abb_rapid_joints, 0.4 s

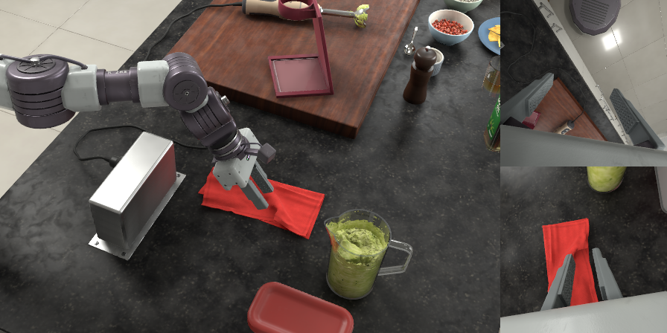R joints 104 52 -111 47 -62 -4 -57, 657 -616 66, 42 -31 -85, -59 -80 1, 31. L joints 159 -4 -134 87 -39 70 -173, 445 -14 318, 0 0 -100, 0 100 0, 104. Torso joints 689. Camera 325 -1323 1025, 26 62 -74, 93 -36 2
T_ROB_R: MoveAbsJ [104.1,51.6,-111.3,47.4,-61.7,-4.1,-57.1], vmax, fine, tool0;
T_ROB_R: g_MoveTo 31.1;
T_ROB_L: MoveAbsJ [158.8,-4.3,-133.8,87.3,-39.4,70.4,-172.7], vmax, fine, tool0;
T_ROB_L: g_MoveTo 104.0;
Set_torso [688.8];

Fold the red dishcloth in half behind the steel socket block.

T_ROB_R: MoveAbsJ [104.4,42.8,-111.6,40.8,-77.1,8.2,-60.6], vmax, fine, tool0;
